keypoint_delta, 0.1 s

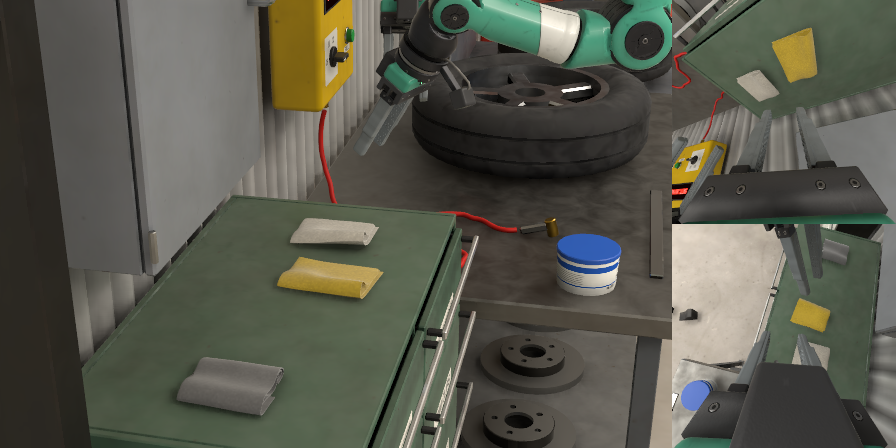R 95 505 1588, -5 81 -58, -100 0 8, 40. L 41 535 1465, -42 86 30, -58 0 -81, 36. Base. Camera 1693, -1 41 91, 100 2 0

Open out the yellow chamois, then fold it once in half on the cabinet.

R500523500 L500523500 B500500500
